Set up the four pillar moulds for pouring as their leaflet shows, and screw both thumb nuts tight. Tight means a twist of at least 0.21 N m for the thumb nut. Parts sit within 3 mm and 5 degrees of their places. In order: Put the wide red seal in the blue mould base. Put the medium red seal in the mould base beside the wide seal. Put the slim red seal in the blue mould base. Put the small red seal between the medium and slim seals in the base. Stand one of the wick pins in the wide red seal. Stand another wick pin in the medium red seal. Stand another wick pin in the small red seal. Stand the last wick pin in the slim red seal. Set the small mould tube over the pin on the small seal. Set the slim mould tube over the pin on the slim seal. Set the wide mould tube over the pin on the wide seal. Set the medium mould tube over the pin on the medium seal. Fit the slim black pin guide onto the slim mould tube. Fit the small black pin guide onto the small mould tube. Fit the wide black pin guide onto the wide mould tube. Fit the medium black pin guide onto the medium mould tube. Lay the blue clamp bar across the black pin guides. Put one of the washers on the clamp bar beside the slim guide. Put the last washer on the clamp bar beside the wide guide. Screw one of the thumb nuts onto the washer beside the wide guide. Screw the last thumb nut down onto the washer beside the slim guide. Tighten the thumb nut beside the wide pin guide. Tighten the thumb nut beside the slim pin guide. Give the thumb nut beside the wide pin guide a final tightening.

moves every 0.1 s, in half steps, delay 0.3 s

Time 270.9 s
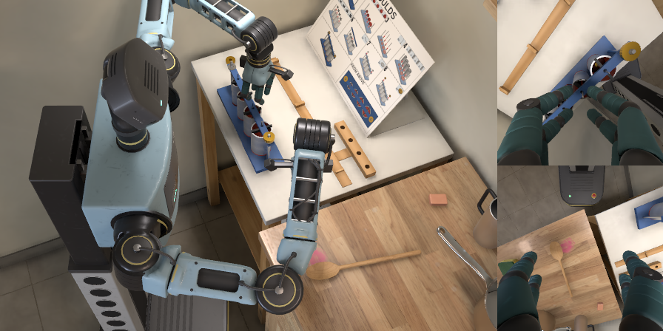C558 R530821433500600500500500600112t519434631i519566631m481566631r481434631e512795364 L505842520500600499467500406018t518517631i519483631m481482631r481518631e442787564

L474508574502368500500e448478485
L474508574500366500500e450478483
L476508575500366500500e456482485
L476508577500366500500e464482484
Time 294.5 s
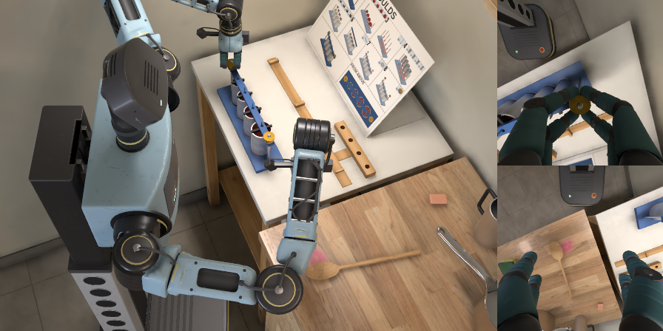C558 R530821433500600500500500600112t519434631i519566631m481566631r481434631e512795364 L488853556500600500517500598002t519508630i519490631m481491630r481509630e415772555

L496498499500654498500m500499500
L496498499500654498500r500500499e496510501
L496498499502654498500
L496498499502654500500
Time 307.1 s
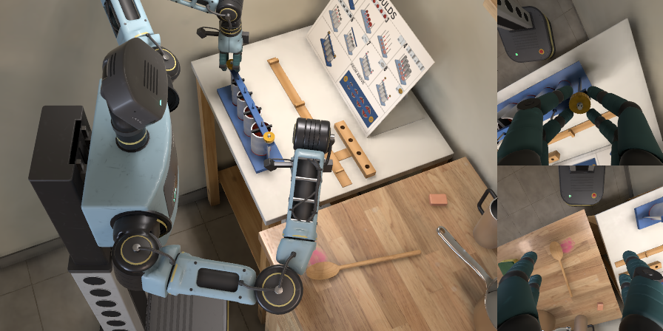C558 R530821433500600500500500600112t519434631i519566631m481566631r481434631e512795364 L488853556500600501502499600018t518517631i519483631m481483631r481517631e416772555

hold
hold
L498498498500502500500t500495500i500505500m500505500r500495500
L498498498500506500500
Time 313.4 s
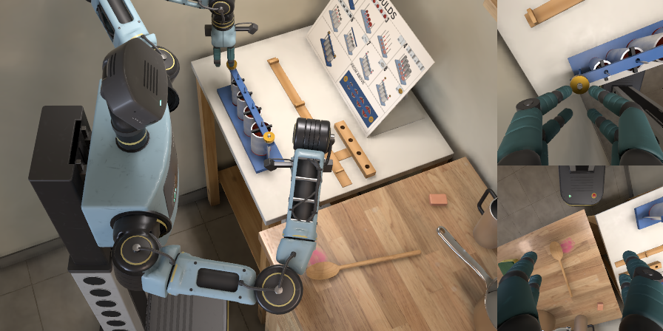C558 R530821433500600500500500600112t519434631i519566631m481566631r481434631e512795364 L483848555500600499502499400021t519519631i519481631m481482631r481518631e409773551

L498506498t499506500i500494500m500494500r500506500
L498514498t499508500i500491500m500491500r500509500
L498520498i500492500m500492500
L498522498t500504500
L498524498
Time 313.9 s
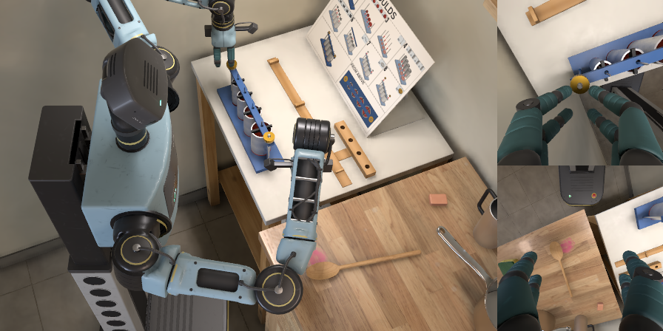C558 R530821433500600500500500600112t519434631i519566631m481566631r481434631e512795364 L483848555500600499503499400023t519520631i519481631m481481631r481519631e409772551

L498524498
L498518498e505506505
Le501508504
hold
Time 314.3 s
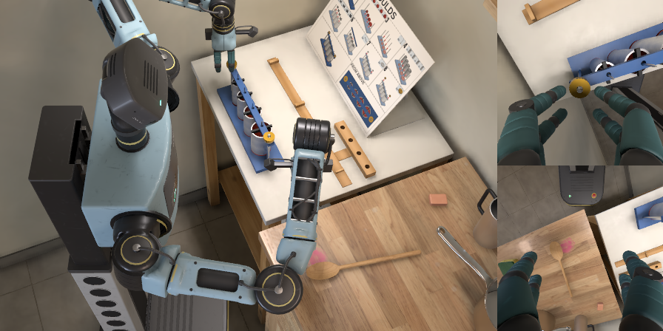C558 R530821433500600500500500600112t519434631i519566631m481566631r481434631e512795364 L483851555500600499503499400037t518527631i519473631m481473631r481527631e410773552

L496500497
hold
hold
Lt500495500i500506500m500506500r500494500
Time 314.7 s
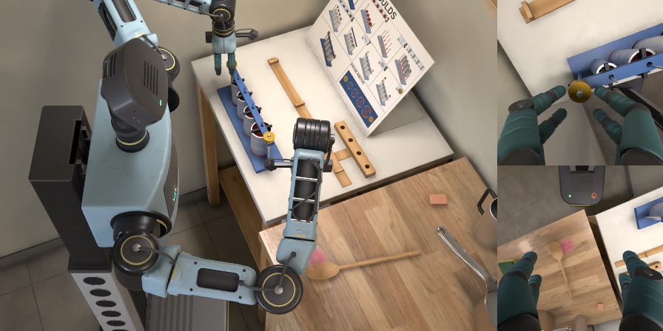C558 R530821433500600500500500600112t519434631i519566631m481566631r481434631e512795364 L483854555500600499503499400038t518527631i519473631m481473631r481527631e411773552

hold
Lt500495500
Lt500495500i500506500m500506500r500494500
Lt500495500i500501500m500506500r500494500
L498498498t500497500m500506500r500494500
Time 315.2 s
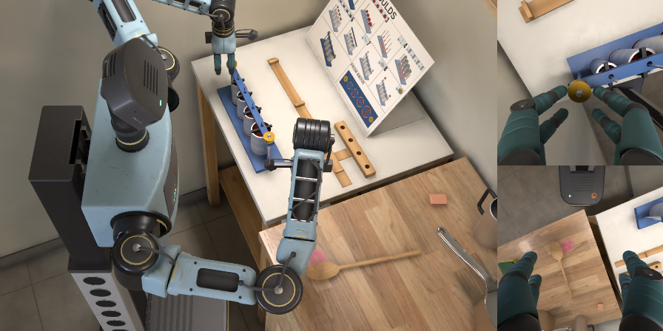C558 R530821433500600500500500600112t519434631i519566631m481566631r481434631e512795364 L483854555500600499503499400031t518524631i519476631m481476631r481524631e410774552

Lt500501500i500500499m500506500r500494500
L498498500500502500500m500506500r500494500
L498498500500504500500m500506500r500494500
L498498500500506500500m500506500r500494500
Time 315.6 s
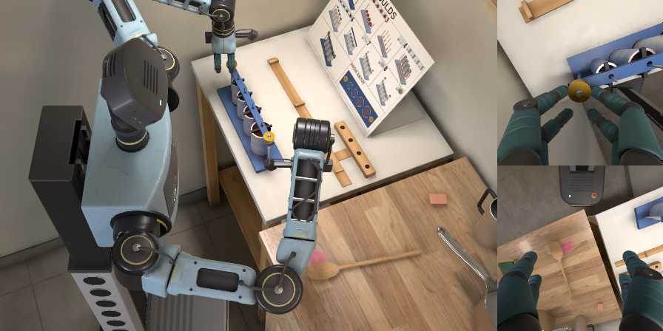C558 R530821433500600500500500600112t519434631i519566631m481566631r481434631e512795364 L483854555500600499503499400027t518520632i519477632m481483631r481517631e410774552

L498498500502508498500t500499500m500506500r500494500
L498498500502516498500m500506500r500494500
L498498502500522500500t500498499m500501499r500498499
L497498504500532500500t500490496i500515495m500513493r500487493
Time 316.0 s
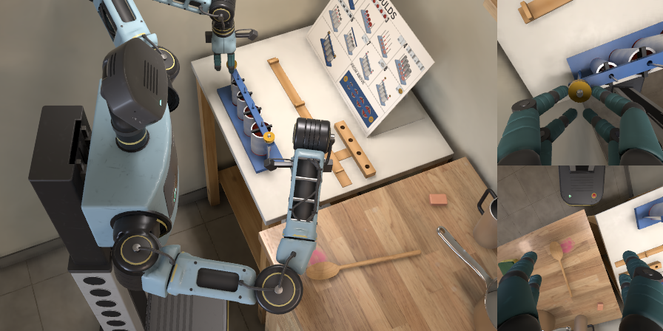C558 R530821433500600500500500600112t519434631i519566631m481566631r481434631e512795364 L483854555500600499501499400029t518522631i519477631m481489631r481511631e410774552

L499500506500538500500t500481492i500528488m500525484r500476484
L501500506500544500500t500476489i500536481m500532477r500469477
L501498506500546500500m500530478
L501498506500548500500
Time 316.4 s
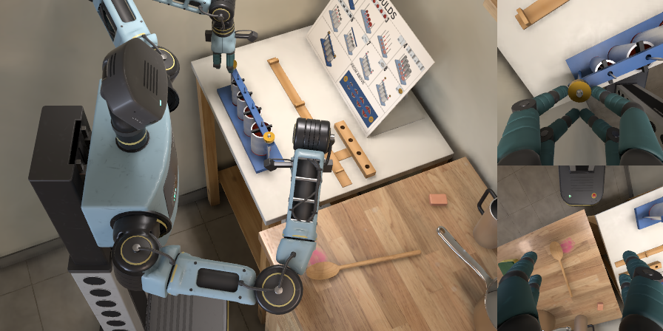C558 R530821433500600500500500600112t519434631i519566631m481566631r481434631e512795364 L483854555500600500491500400026t518520631i519478631m481493631r481506631e410774552

L503498505500546498500i500534482r500471479
L504498503500534498500
L504498499
hold
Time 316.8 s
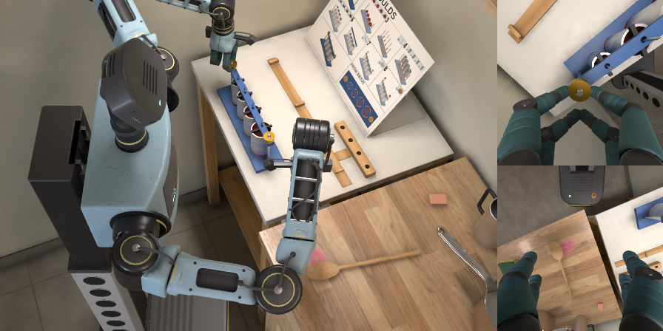C558 R530821433500600500500500600112t519434631i519566631m481566631r481434631e512795364 L483854557500600500468500405023t519519630i519480630m481495630r481505629e411774553

hold
hold
L501498496500502500500
L500498498500504500500
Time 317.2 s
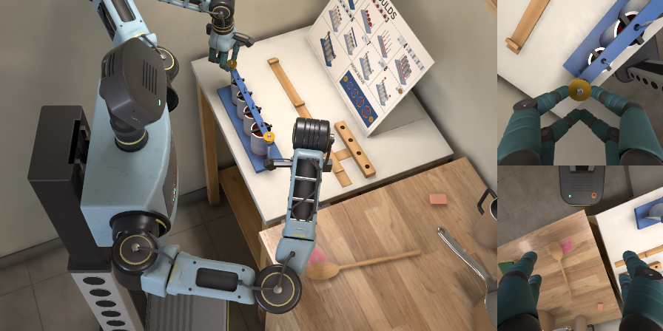C558 R530821433500600500500500600112t519434631i519566631m481566631r481434631e512795364 L483854557500600500455500411023t519519630i519480630m481495630r481505629e411774553

L502498498500516500500e499512504
L504498501500530500500
L506498501500540500500
L505498503500546500500
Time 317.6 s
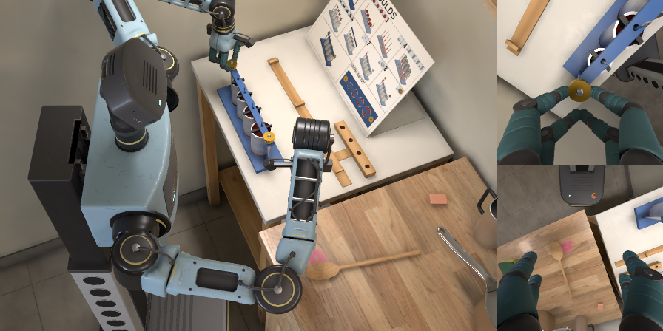C558 R530821433500600500500500600112t519434631i519566631m481566631r481434631e512795364 L483854557500600500454500411023t519519630i519480630m481495630r481505629e411774553

L505498503500548500500
L505498503500548498500
L504498499500536498500
hold
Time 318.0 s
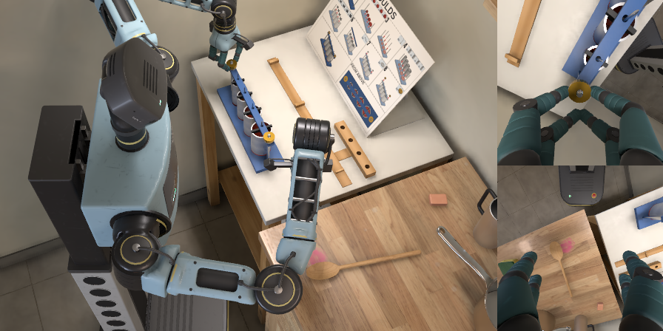C558 R530821433500600500500500600112t519434631i519566631m481566631r481434631e512795364 L484854558500600500437499422023t519519630i519480630m481495630r481505629e411775553

hold
hold
hold
L501496496500502500500
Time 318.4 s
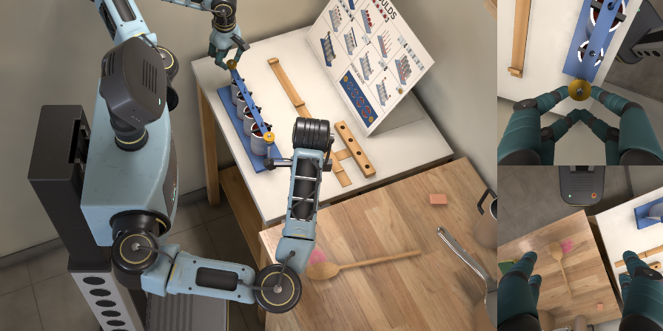C558 R530821433500600500500500600112t519434631i519566631m481566631r481434631e512795364 L484854559500600500425500434023t519519630i519480630m481495630r481505629e411775554

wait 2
Lt500483493i501527487m500523485r500477485
Lt500494498i500510497m500508496r500492496
Lt500501500i500499500m500499500r500501500
Lt500503500i500497500m500497500r500503500
Lt500505500i500495500m500495500r500505500
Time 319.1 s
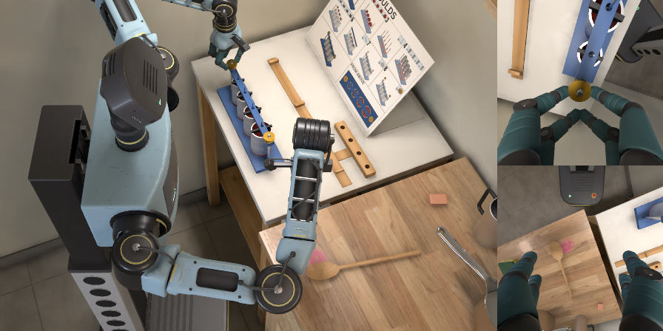C558 R530821433500600500500500600112t519434631i519566631m481566631r481434631e512795364 L485854559500600500424500435023t519519630i519480630m481495630r481505630e412775554

L499498496t500510500i500490500m500482500r500518500
Lt500510501i500492500m500482501r500518501
Lt500503501i500497500m500485501r500515501
L498496498t500498501i500502501r500508501
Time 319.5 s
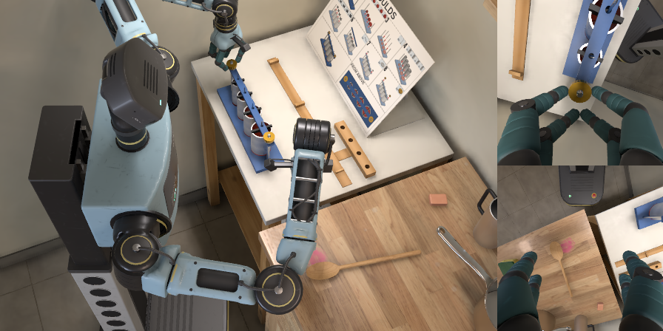C558 R530821432500600500500500600112t519434631i519566631m481566631r481434631e512795364 L485854559500600500424500435031t519523630i519476631m481491630r481509630e412775554

L498484498m500496500
L498470498500496500500t500498500i500502500
L496466497500476500500i500501500
L495470495500452500500r500501500
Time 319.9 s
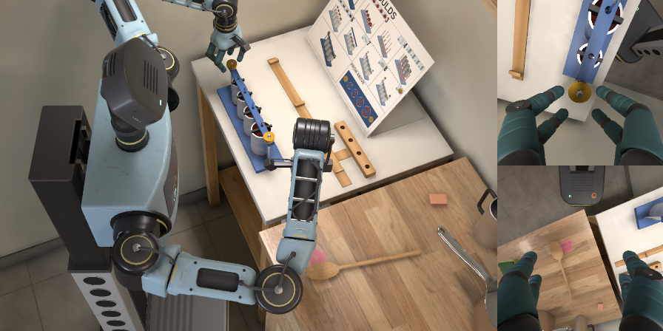C558 R530821433500600500500500600112t519434631i519566631m481566631r481434631e512795364 L485853558500600500424500435041t519528631i519471631m481475631r481525631e412775554

L492478488500426500500e493496494
L489486483500406500500e491494492
L490490481500398500500e493494492
L490494481500400500500e495492493
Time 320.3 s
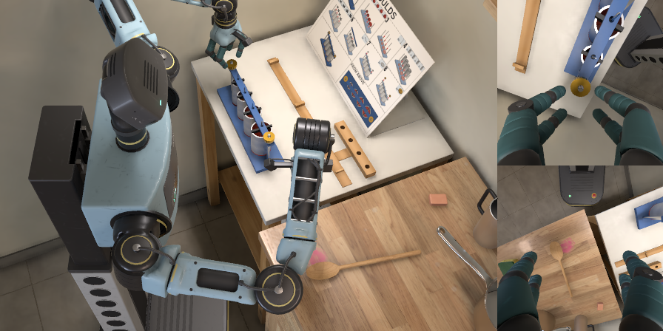C558 R530821433500600500500500600112t519434631i519566631m481566631r481434631e512795364 L485849558500600500434500425038t519527631i519473631m481473631r481527631e411774553

L493496484500416500500
L495498487500436500500
L496500491500460500500
hold
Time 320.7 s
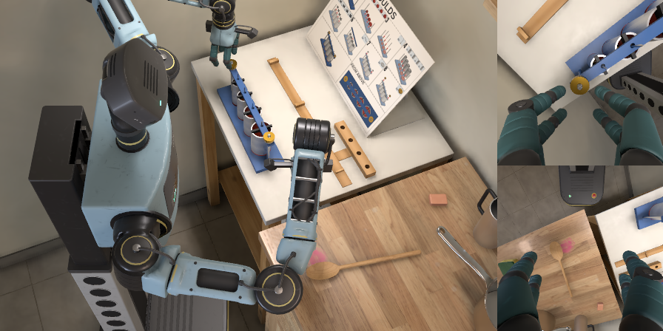C558 R530821433500600500500500600112t519434631i519566631m481566631r481434631e512796364 L484848556500600500480500402038t519527631i519473631m481473631r481527631e409773551

hold
hold
hold
hold
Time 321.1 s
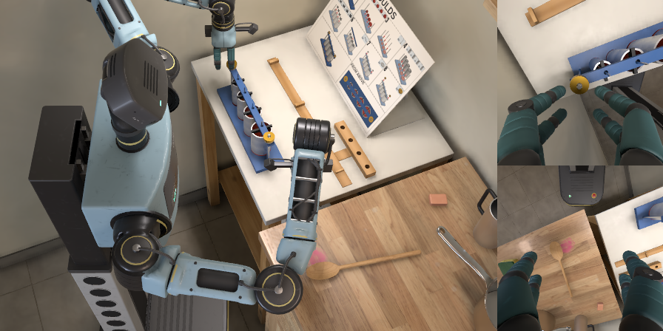C558 R530821433500600500500500600112t519434631i519566631m481566631r481434631e512796364 L483848555500600500503500400038t519527631i519473631m481473631r481527631e409772551

L498504500
L498512500
L498518500
L498522498
L498524498
L498526498
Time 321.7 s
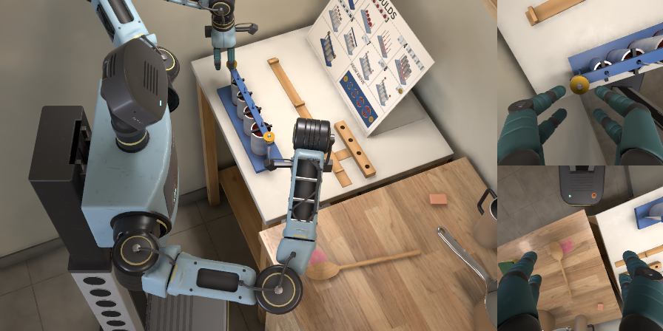C558 R530821433500600500500500600112t519434631i519566631m481566631r481434631e512796364 L483848555500600500503500400038t519527631i519473631m481473631r481527631e409772551

hold
hold
hold
hold
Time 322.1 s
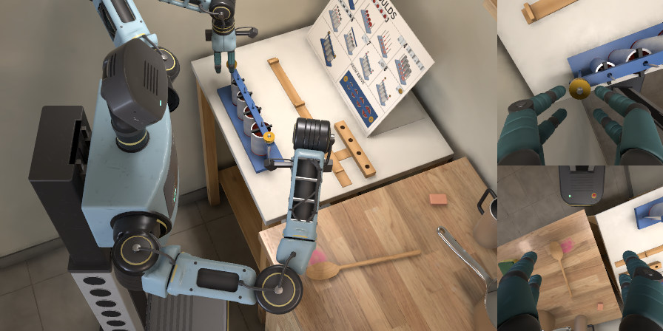C558 R530821433500600500500500600112t519434631i519566631m481566631r481434631e512796364 L483852555500600500503500400038t519527631i519473631m481473631r481527631e410772552

hold
Lt500495500i500505500m500504500r500495500
hold
Lt500495500i500505500m500505500r500495500
Lt500495500i500505500m500504500r500495500
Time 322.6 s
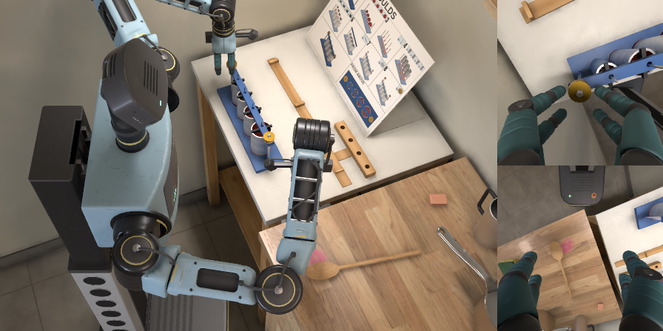C558 R530821433500600500500500600112t519434631i519566631m481566631r481434631e512796364 L483854555500600500503500400038t519527631i519473631m481473631r481527631e411773552

Lt500495500i500505500m500504500r500495500
Lt500499500i500501500m500504500r500495500
Lm500504501r500495500
L498500500500502500500i500500499m500504500r500495499
